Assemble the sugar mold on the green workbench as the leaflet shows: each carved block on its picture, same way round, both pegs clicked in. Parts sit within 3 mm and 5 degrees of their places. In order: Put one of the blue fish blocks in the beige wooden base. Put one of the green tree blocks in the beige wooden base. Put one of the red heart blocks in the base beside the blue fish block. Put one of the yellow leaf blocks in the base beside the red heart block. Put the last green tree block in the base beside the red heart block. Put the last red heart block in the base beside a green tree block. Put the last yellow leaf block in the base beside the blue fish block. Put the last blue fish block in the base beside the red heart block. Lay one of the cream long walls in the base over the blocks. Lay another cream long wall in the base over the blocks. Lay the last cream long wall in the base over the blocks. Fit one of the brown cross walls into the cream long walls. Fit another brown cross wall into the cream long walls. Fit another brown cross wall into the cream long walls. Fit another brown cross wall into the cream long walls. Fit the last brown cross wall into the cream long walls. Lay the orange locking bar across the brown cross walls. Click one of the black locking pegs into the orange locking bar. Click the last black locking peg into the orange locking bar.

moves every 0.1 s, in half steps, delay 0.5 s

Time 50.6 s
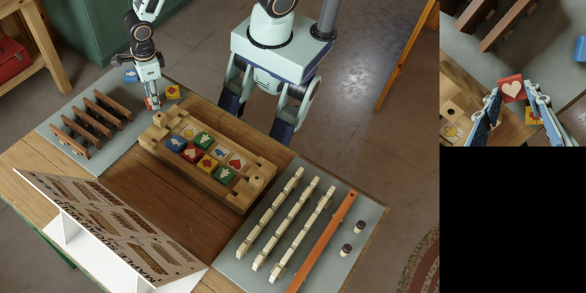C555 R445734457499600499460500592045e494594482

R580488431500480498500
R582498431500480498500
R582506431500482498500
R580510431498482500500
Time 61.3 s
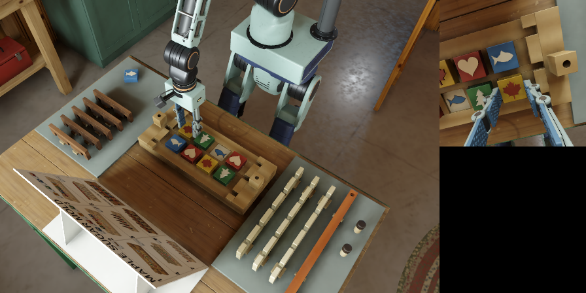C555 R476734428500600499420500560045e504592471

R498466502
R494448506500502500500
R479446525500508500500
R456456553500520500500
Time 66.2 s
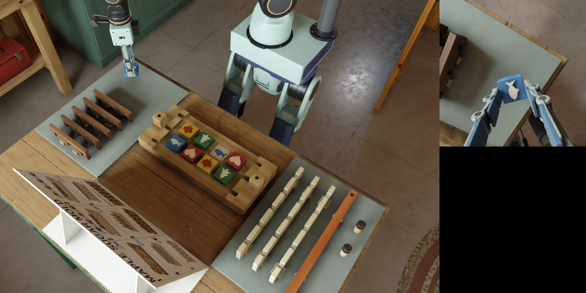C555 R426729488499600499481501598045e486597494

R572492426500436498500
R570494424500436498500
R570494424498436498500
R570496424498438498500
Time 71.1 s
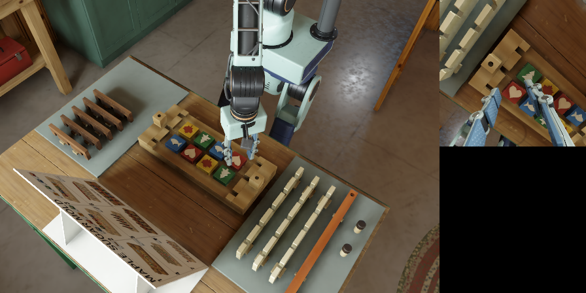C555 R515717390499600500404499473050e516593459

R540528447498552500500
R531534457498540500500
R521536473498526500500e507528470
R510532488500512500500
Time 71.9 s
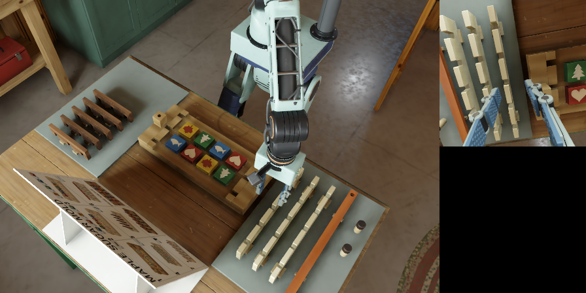C555 R534723365499600500417500555050e528606439

R500502498500500500478
R502510498
R504520500
R502530500
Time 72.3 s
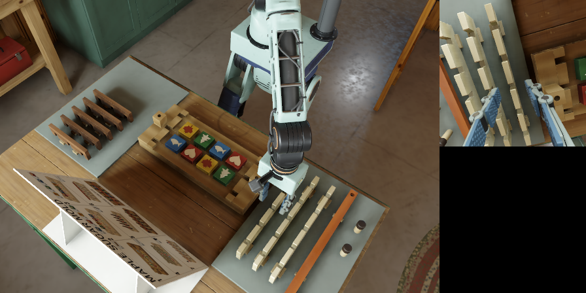C555 R536727363499600499420500560050e528608436

R502534500
R502530500
R500522500
R500512500
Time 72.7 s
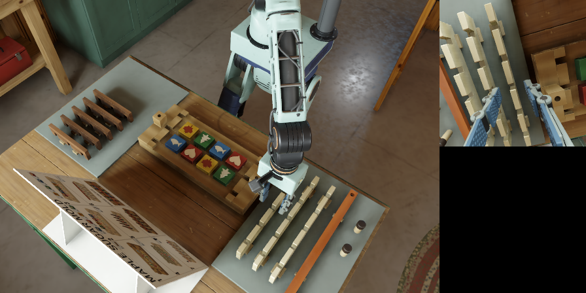C555 R535727363499600499420500560047e528609436

hold
hold
hold
R500500500500500500479
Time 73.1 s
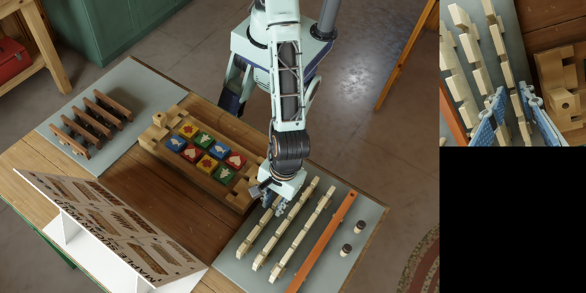C555 R536734363499600499420500560028e529612433

hold
hold
hold
hold
hold
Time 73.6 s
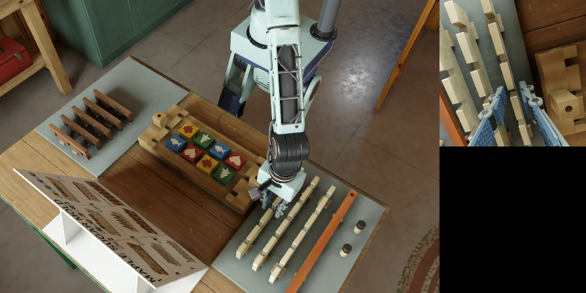C555 R536736363499600499420500560028e529612433

R500494500
R500482500
R498466502500502500500
R492448504500506500500
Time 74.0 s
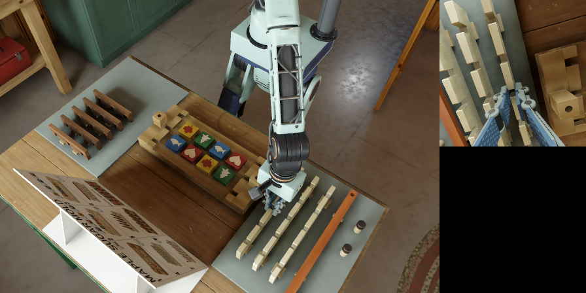C555 R536736363499600499420500560012e529612433

R480436511500516500500
R461426523500530500500
R447432532502542500500
R439446536502550500500
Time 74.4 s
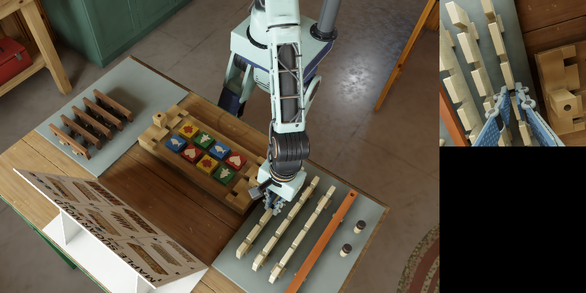C555 R536734363499600499420500560012e529611433

R437464538502552500500
R437476538500552500500
R437484540500552500500
R435488538500554500500
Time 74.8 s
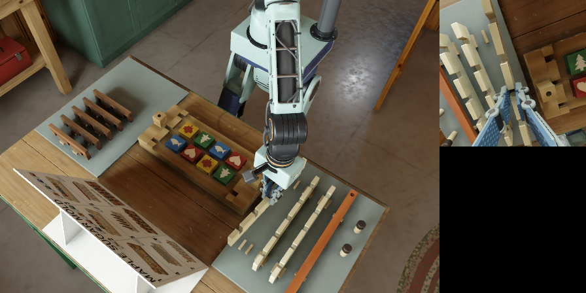C555 R532721366499600499428500570012e528604441

R435494538500554500500
R437500538502552500500
R437504538502552500500
R437510538500550500500
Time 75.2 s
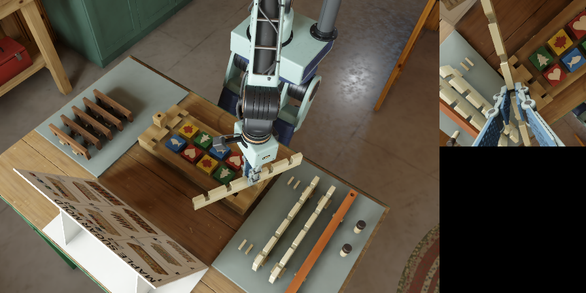C555 R518712374500600499460501592012e526597449

R437516538500550502500
R437522538500552502500
R441532536502548500500
R449540530500542500500
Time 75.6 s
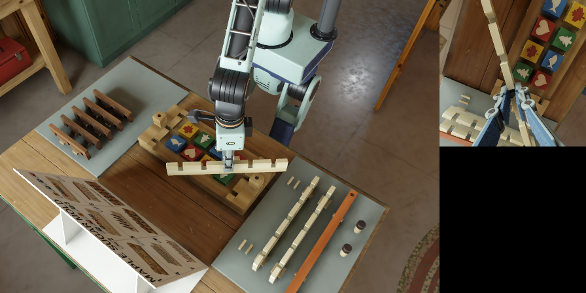C555 R503711382500600499500501600012e524594454

R463540523500530502500
R480536513500518502500
R492526506
R496512502
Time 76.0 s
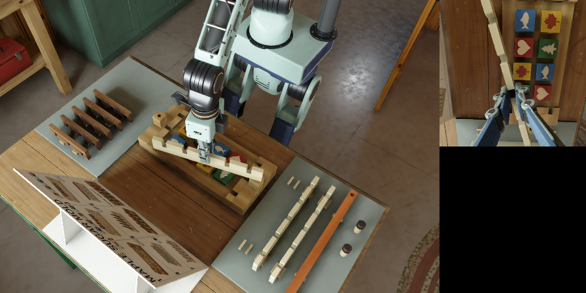C555 R490714391500600499538501592012e522594456

hold
R500500500500500500500
hold
R502500498
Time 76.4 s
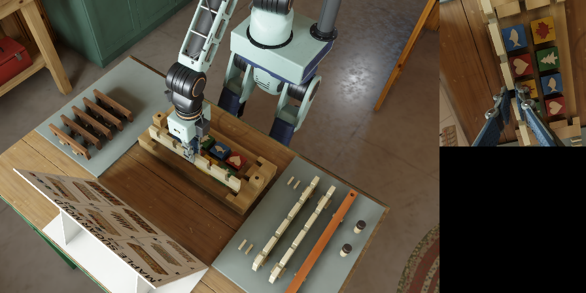C555 R481723396500600500559501581012e518597453

R502502498500500498500
R500508498498500496500
R498512498498500496500
R500512500
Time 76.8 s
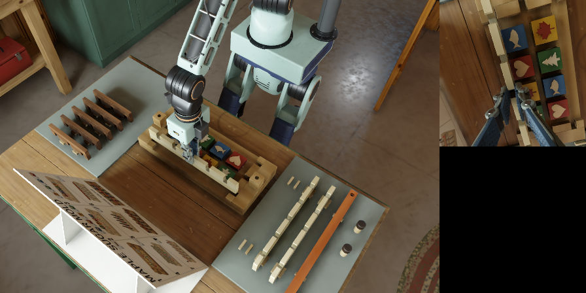C555 R481725396499600500560501580012e517597452

R498510502
R498510502
R498510502
R500510500502500502500
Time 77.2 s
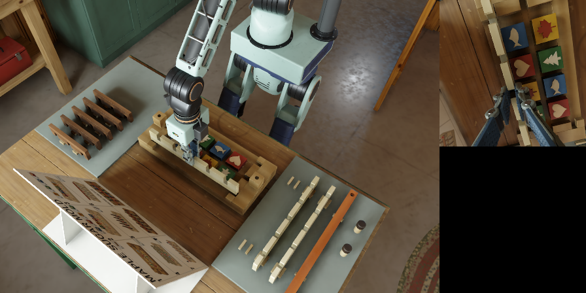C555 R481726396501600499560500580012e517598452

R502508500502500504500
R502506500
R500502500500500500500
hold
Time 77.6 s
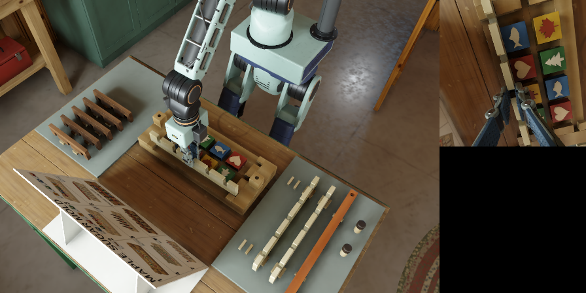C555 R481728396502600499560500580012e515599451

hold
R500502500500500500516
hold
hold
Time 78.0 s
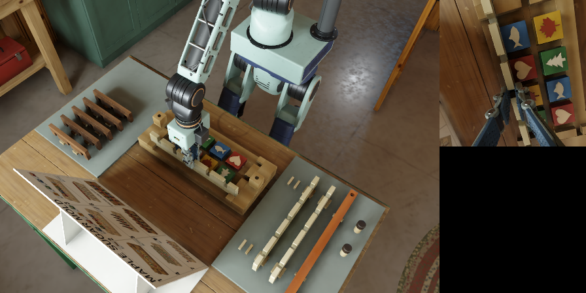C555 R481730396500600500560500580012e516600449

hold
hold
hold
R500494500
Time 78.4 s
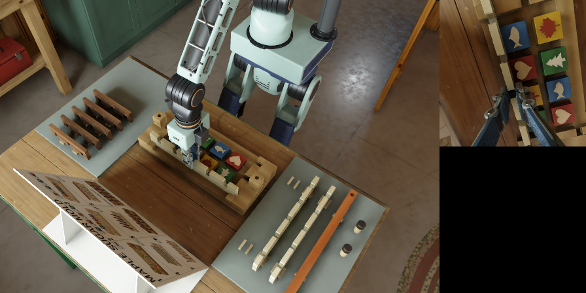C555 R481730396500600500560500580018e516600449

R500484500
R502470498
R506454496500498500500
R524452485500484500500
R553464468500462500500
R576480452500446500500
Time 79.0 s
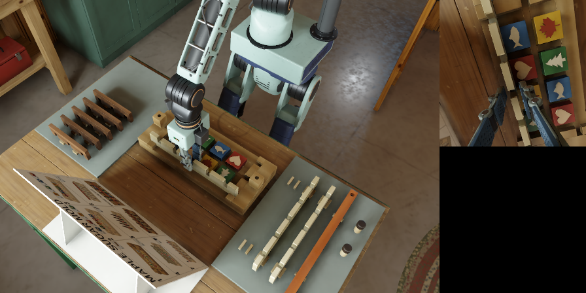C555 R481730396500600500560500580028e516600449

R586490447500442500500
R588496447500440500500
R586500447500440500500
R584502447500442500500
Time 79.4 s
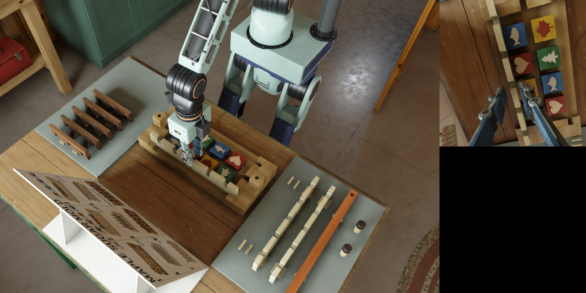C555 R482722395500600500558500581028e519596453

R586504447500440498500
R586508447500440498500e507522470
R586510447500440500500
R584512449498442500500
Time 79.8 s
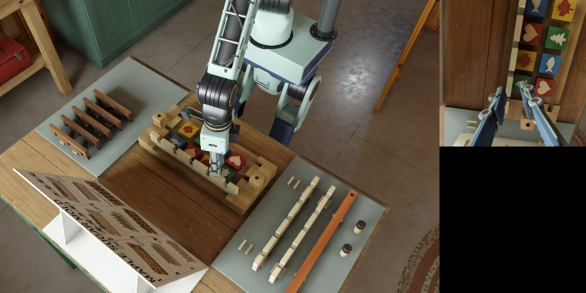C555 R501718383499600500516500599028e524597451

R586516449498442498500
R578518452498446498500
R565522458500454500500
R551524468500466500500
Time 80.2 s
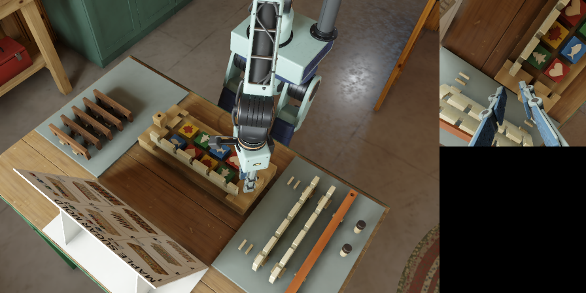C555 R520719372499600500471500596028e527601445

R533524481498478500500
R516518491498488498500
hold
hold
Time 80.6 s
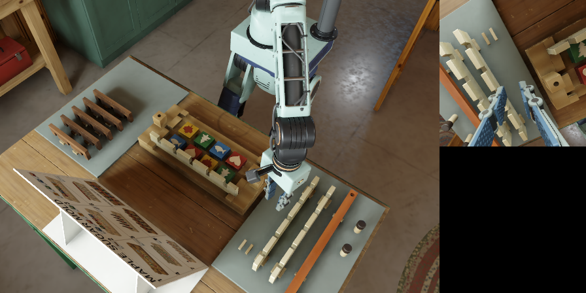C555 R536721362500600500437500577028e531608436

hold
hold
R500510500
R500520500
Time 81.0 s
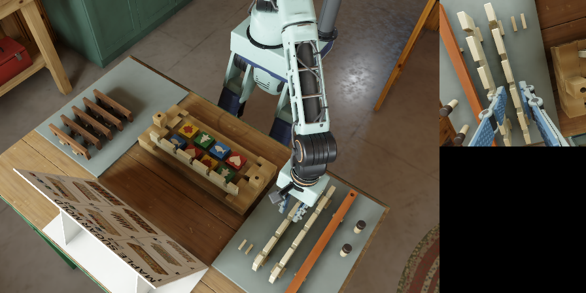C555 R546726356499600500420499560028e534613431

R500530500
R500534500
R500530500
R500522500
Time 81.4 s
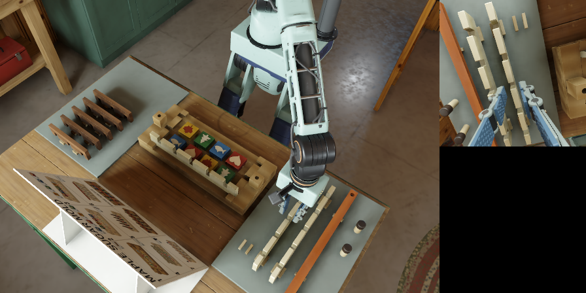C555 R546727356500600500420500560028e533613431

R500512500
hold
hold
hold
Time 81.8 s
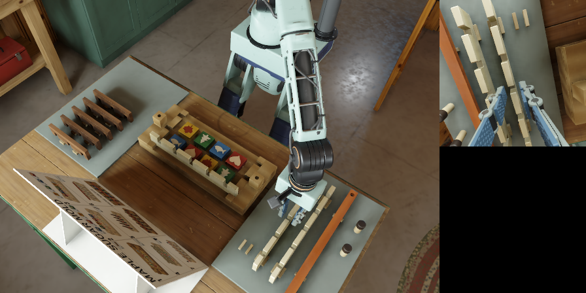C555 R546733356500600500420500560028e533616429

R500500500500500500479
hold
hold
hold
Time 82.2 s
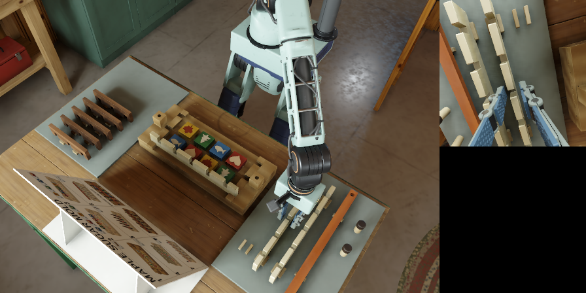C555 R546736356500600500420500560028e534618428

hold
hold
R500494500
R500484500
R498468502500502500500
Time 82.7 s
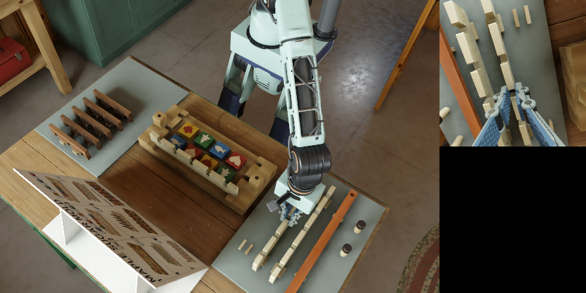C555 R546736356500600500420500560012e534618428

R494450506500504500500
R479442519500516500500
R461442539500532500500
R444448552500544500500
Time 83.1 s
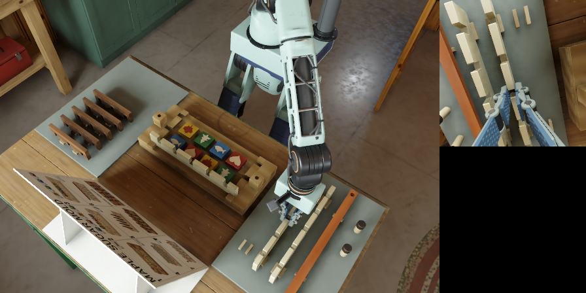C555 R546735356500600500420500560012e534617428

R438458556502548500500
R438468558502550500500
R438476558502550500500
R438478558502550500500
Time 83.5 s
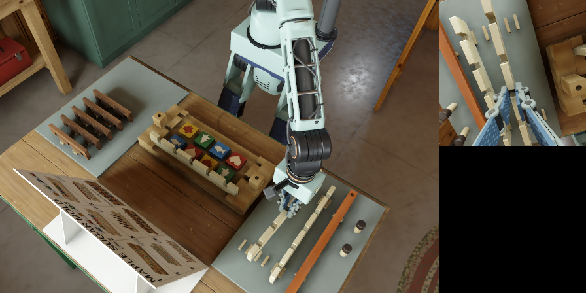C555 R544726357500600499424500565012e533611433

R440482556502550500500
R438484558502550500500
R436486560500550502500
R436490560500550502500
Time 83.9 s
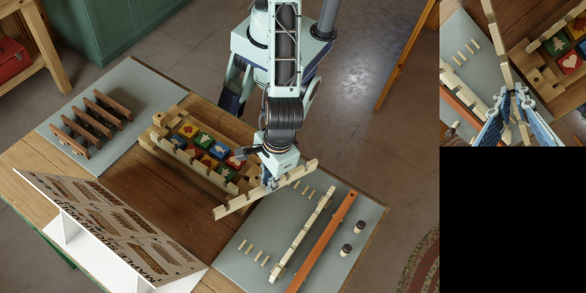C555 R529716371500600499455501590012e530600445

R438492558502550500500
R440494556502550500500
R438498558502550500500
R438504558502550500500
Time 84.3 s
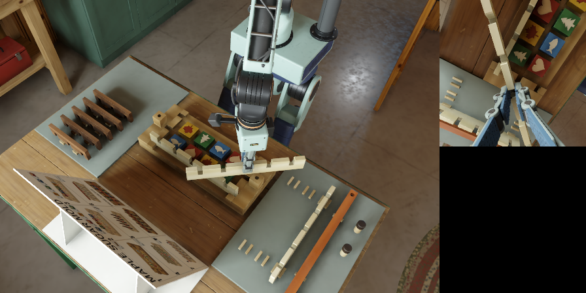C555 R518713382500600499487501599012e529593454

R438512558500548500500
R453528545500538500500
R473550525502522502500
R492556508
